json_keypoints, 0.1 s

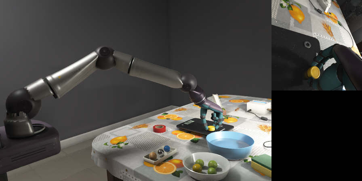R 707 -361 791, 1 -1 -100, 88 -48 2, 25, tips 16 24 124, 24 64 126, 7 65 125, -10 42 57, -22 41 52. Camera -173 -883 1151, 65 74 -18, 74 -67 -6
{"arm": {"points": [705.8, -360.0, 911.3, 687.5, -350.6, 790.9, 727.2, -372.1, 791.7], "thumb": [15.8, 24.3, 124.2], "index": [24.4, 63.5, 125.6], "middle": [6.5, 65.3, 125.1], "ring": [-10.4, 42.2, 57.2], "little": [-21.8, 41.0, 52.3]}}

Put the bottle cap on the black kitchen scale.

{"arm": {"points": [705.7, -360.5, 908.8, 693.8, -354.5, 788.6, 720.6, -369.0, 789.1], "thumb": [16.8, 32.1, 122.6], "index": [22.8, 58.4, 124.0], "middle": [6.4, 63.3, 124.6], "ring": [-10.6, 42.4, 56.9], "little": [-21.1, 40.2, 52.9]}}
